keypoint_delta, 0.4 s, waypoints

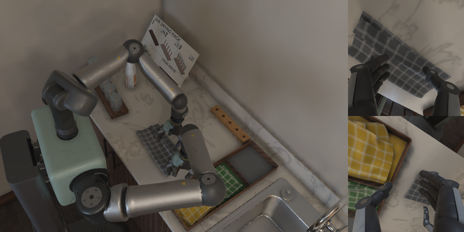R 122 1309 775, -10 99 4, -91 -10 41, 59, tips 0 -39 145, 23 38 147, 0 37 147, -23 37 146. L 79 1362 988, -14 99 -1, 90 12 -42, 74, tips 0 46 145, 23 -45 147, 0 -45 147, -23 -45 147. Base. Camera 2320, 6 76 64, 100 -8 0

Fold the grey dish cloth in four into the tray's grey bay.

R444502512500495465540506531t500500500i500500500m500500500r500500500 L479510501500494469547508545t500500500i500500500m500499500r500500500 B500500500
